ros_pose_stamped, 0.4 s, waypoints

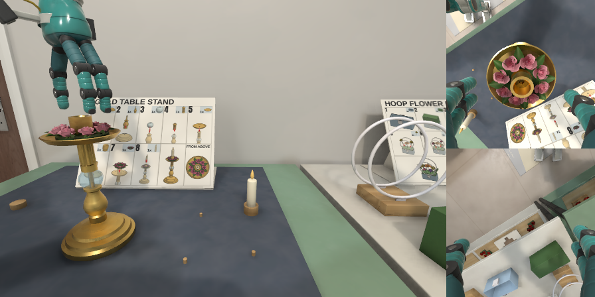R 418 -303 337, 4 -1 -100, 0 100 -1, 126, tips 0 -75 146, 12 74 147, -12 74 147. L 371 446 277, 0 0 -100, 6 100 0, 111, tips 0 65 146, 12 -63 147, -12 -64 147. Base. Camera 188 49 295, 82 50 -26, 52 -85 0
right_pose: {position: {x: 0.4181, y: -0.3027, z: 0.3366}, orientation: {x: 0.000, y: 1.000, z: -0.003, w: 0.020}}
right_gripper: {position: 0.1261}
right_thumb: {thumb_x: 0.0000, thumb_y: -0.0749, thumb_z: 0.1456}
right_index: {index_x: 0.0115, index_y: 0.0737, index_z: 0.1467}
right_middle: {middle_x: -0.0115, middle_y: 0.0737, middle_z: 0.1467}
left_pose: {position: {x: 0.3708, y: 0.4458, z: 0.2771}, orientation: {x: 0.028, y: 1.000, z: 0.000, w: 0.001}}
left_gripper: {position: 0.1112}
left_thumb: {thumb_x: 0.0000, thumb_y: 0.0649, thumb_z: 0.1457}
left_index: {index_x: 0.0115, index_y: -0.0631, index_z: 0.1466}
left_middle: {middle_x: -0.0115, middle_y: -0.0638, middle_z: 0.1467}
base: {forward: 0.0000, left: 0.0000, turn_left: 0.000}

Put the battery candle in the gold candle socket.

right_pose: {position: {x: 0.4182, y: -0.3027, z: 0.3364}, orientation: {x: 0.000, y: 1.000, z: -0.003, w: 0.020}}
right_middle: {middle_x: -0.0115, middle_y: 0.0736, middle_z: 0.1468}
left_pose: {position: {x: 0.3851, y: 0.4413, z: 0.2731}, orientation: {x: 0.028, y: 1.000, z: 0.000, w: 0.000}}
left_gripper: {position: 0.1048}
left_thumb: {thumb_x: 0.0000, thumb_y: 0.0609, thumb_z: 0.1467}
left_index: {index_x: 0.0115, index_y: -0.0591, index_z: 0.1476}
left_middle: {middle_x: -0.0115, middle_y: -0.0608, middle_z: 0.1477}
base: {forward: 0.0001, left: -0.0001, turn_left: 0.000}
